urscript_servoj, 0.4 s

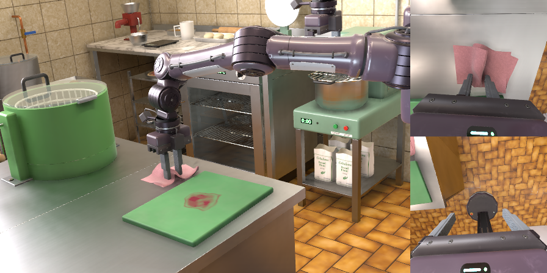R joints 162 4 -124 107 -37 61 -159, 375 30 1152, 0 0 -100, 0 -100 0, 110. L joints 99 33 -124 45 -74 25 98, 622 392 900, 0 0 -100, -9 -100 0, 28. Torso joints 711. Camera -352 1247 1443, 66 -67 -33, -73 -68 -9
servoj([2.8259, 0.0666, -2.1687, 1.8659, -0.6421, 1.0569, -2.7765]) # right
rq_move(0) # right
servoj([1.7273, 0.5715, -2.1585, 0.7883, -1.2882, 0.4365, 1.7185]) # left
rq_move(191) # left
set_torso([0.711])

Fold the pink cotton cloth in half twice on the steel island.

servoj([1.6938, 0.4678, -2.2146, 0.6154, -1.2951, 0.5347, 1.6323]) # left
